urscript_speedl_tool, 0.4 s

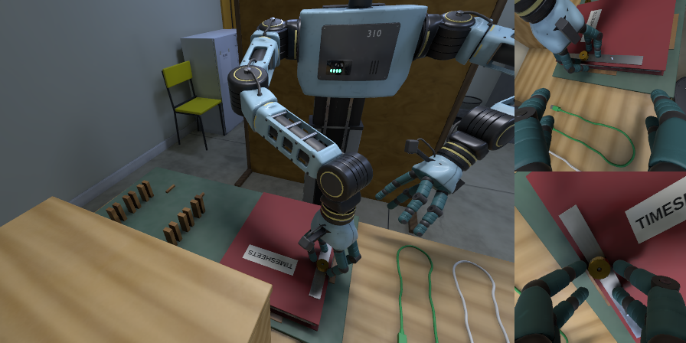R 131 465 326, -1 100 0, -62 0 79, 30, tips 18 -23 131, 19 23 131, -19 23 131, -19 -23 131. L 283 380 380, -64 73 -21, 12 37 92, 112, tips 18 66 131, 19 -66 131, -19 -67 131, -19 66 131. Base. Camera 519, -3 57 82, 100 5 0

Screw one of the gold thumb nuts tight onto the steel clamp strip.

speedl(in_tool([0.016, 0.035, 0.000, -0.01, 0.00, -2.15]), a=5) # right
rq_move(186) # right
set_thumb([0.000, 0.000, 0.000]) # right
set_index([0.000, 0.000, 0.000]) # right
set_middle([0.000, 0.000, 0.000]) # right
set_ring([0.000, 0.000, 0.000]) # right
speedl(in_tool([0.000, 0.000, 0.000, 0.00, 0.00, 0.00]), a=5) # left
rq_move(0) # left
set_thumb([0.000, 0.000, 0.000]) # left
set_index([0.000, 0.000, 0.000]) # left
set_middle([0.000, 0.000, 0.000]) # left
set_ring([0.000, 0.000, 0.000]) # left
set_base([0.000, 0.000, 0.000])
